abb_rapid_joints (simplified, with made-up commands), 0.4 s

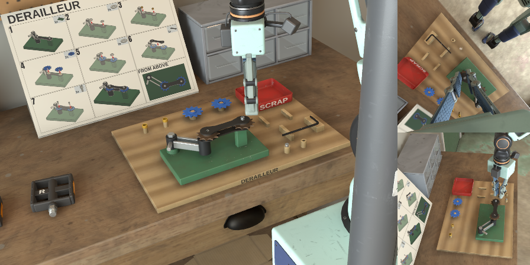R joints -13 13 -11 118 3 50 118, 428 21 1012, 0 0 -100, -88 47 0, 17. Torso joints 375. Base. Camera -425 452 1555, 79 -29 -53, -40 -91 -9
MoveAbsJ [-13.1,12.7,-11.2,118.0,3.2,49.7,117.9], v10, fine, tool0;
g_MoveTo 16.5;
Set_torso [374.6];
Set_base [0.0,0.0,0.0];

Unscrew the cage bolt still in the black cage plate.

MoveAbsJ [-18.2,14.8,-15.1,116.2,5.3,49.7,150.1], v60, fine, tool0;
Set_base [0.0,-0.1,0.0];
